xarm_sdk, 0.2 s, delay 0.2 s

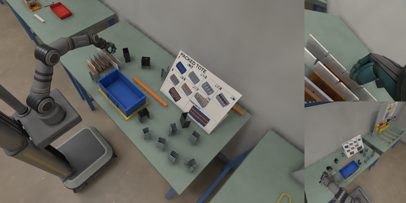R 608 144 75, 0 0 -100, 100 -1 0, 0, tips 14 36 101, 17 46 103, 4 51 104. Base. Camera 135 -785 1031, 36 38 -85, 73 -68 0
arm.set_servo_cartesian([607.7, 144.1, 75.2, 179.9, -0.2, 89.5])
arm.set_gripper_position(0)
arm.move_thumb(13.6, 35.8, 101.1)
arm.move_index(17.1, 45.7, 103.1)
arm.move_middle(3.5, 50.6, 103.8)
base.move(0.0, 0.0, 0.0)

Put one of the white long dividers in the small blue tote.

arm.set_servo_cartesian([607.9, 143.7, 56.4, 180.3, 0.2, 89.0])
arm.set_gripper_position(105)
arm.move_thumb(12.2, 26.4, 104.7)
arm.move_index(17.6, 51.5, 105.2)
arm.move_middle(3.5, 51.6, 104.9)
base.move(0.2, 0.3, 0.0)
